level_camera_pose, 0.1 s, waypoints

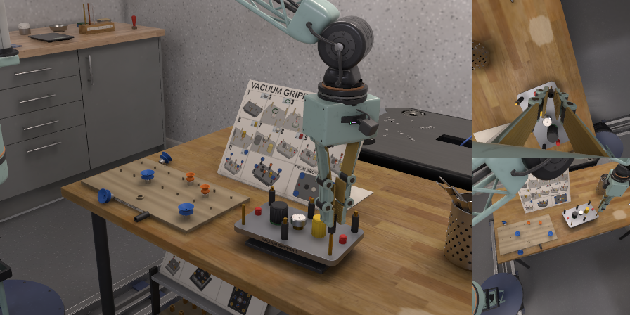R 195 501 953, 0 100 0, -91 0 -40, 15. Base. Camera 650, 0 37 93, 100 0 0
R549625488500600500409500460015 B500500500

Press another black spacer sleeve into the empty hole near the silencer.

R549626489500600500409500460007
